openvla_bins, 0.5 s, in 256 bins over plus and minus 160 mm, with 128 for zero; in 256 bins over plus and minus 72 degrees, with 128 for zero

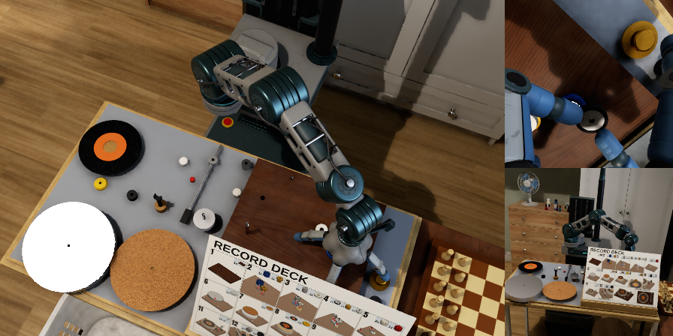R 214 217 1256, 1 46 89, -44 80 -41, 26, tips 0 -22 127, 112 0 147, 0 23 128, -113 0 147. Base. Camera 2053, 1 -45 -89

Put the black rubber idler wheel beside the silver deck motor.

128 129 131 128 128 128 35 128 128 128 128 128 128 128 128 128 128 128 128 128 128 128
